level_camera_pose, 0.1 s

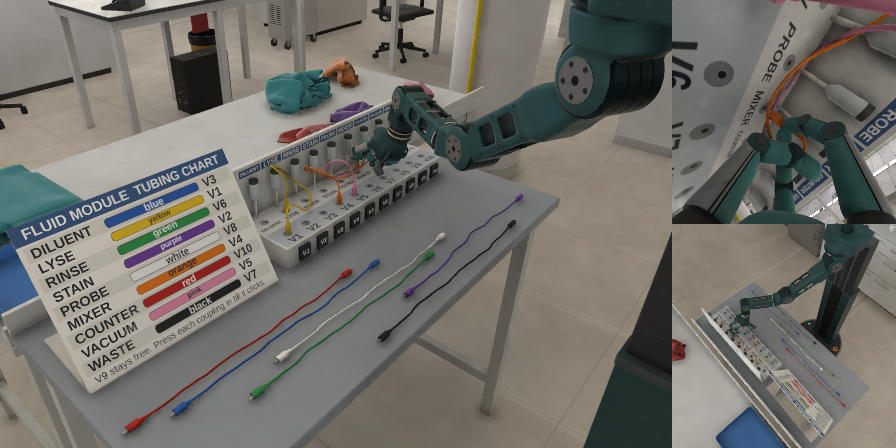R 60 644 1324, -60 60 53, -45 -80 40, 14, tips 0 30 106, 7 4 149, -7 4 149. Base. Camera 1625, 0 54 84, 100 0 0
R515661581440560553455420540014t500500500i500500500m500500500 B500500500

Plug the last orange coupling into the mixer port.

R516662581438558553458419540017i484490487m517491488
